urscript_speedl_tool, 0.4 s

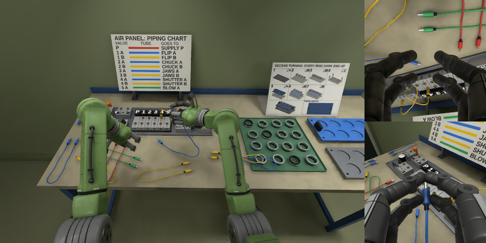R -36 496 542, -70 37 62, 66 0 75, 0, tips 19 -6 146, 18 6 146, -18 13 147, -18 -10 147. L -213 578 442, 14 94 31, -91 -1 42, 23, tips 18 19 147, 18 -19 146, -18 -19 147, -18 19 147. Base. Head 0 46. Camera 739, 0 72 70, 100 0 0

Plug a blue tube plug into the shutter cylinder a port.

speedl(in_tool([0.073, 0.015, -0.052, 0.51, 0.32, -0.16]), a=5) # right
rq_move(255) # right
set_thumb([0.000, 0.000, 0.000]) # right
set_index([0.000, 0.000, 0.000]) # right
set_middle([0.000, 0.000, 0.000]) # right
set_ring([0.000, 0.000, 0.000]) # right
speedl(in_tool([-0.001, -0.001, 0.000, 0.00, 0.00, 0.00]), a=5) # left
rq_move(210) # left
set_thumb([0.000, 0.000, 0.000]) # left
set_index([0.000, 0.000, 0.000]) # left
set_middle([0.000, 0.000, 0.000]) # left
set_ring([0.000, 0.000, 0.000]) # left
set_base([0.000, 0.000, 0.000])
set_head([0.00, 0.00])
